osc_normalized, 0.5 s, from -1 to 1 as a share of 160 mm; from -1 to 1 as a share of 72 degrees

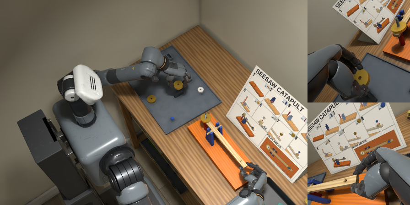R 509 -335 113, 2 93 -37, 97 -11 -23, 7, tips 17 29 123, 25 58 125, 6 45 63, -14 43 56. L 497 133 171, 0 0 -100, -90 43 0, 36, tips 17 -19 123, 26 -71 125, 6 -72 124, -14 -42 56. Camera -1 -751 1562, 21 52 -83, 85 -52 -11

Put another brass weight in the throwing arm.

[0.000, 0.000, 0.000, 0.000, 0.000, 0.000, 1.00, 0.000, 0.000, 0.000, 0.000, 0.000, 0.000, 0.000, 0.000, 0.000, 0.000, 0.000, 0.000, 0.032, -0.574, 0.113, 0.003, 0.001, -0.064, 0.56, 0.000, 0.000, 0.000, 0.000, 0.000, 0.000, 0.000, 0.000, 0.000, 0.000, 0.000, 0.000]
